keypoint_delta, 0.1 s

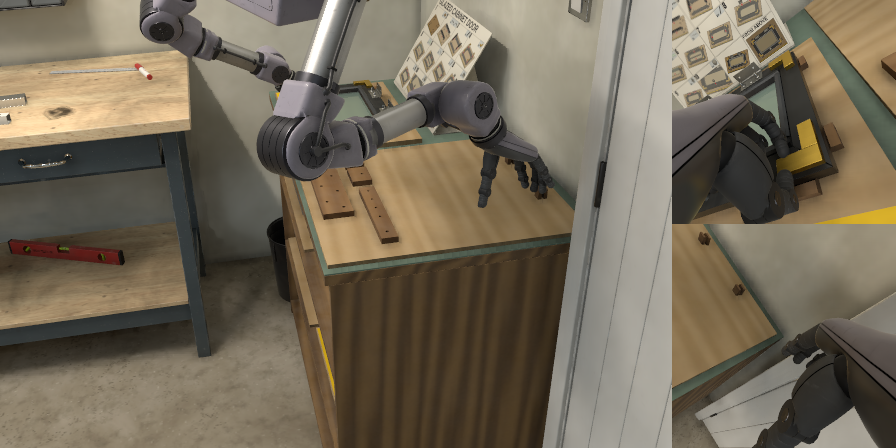R 288 671 1235, 4 100 -9, 84 2 54, 96, tips 15 -12 123, 26 105 124, 5 106 125, -16 106 122, -40 102 103. L -92 807 1882, 0 100 0, -92 0 -39, 5, tips 15 -31 108, 22 -59 110, 5 -44 63, -12 -42 56, -28 -41 51. Base. Camera 843, -2 51 86, 100 4 0

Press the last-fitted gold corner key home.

R500500500t500500500i500500500m500500500r500500500 L499499499505500502495500498t501496498i499506497m500500500r500500500l500500500 B500500500
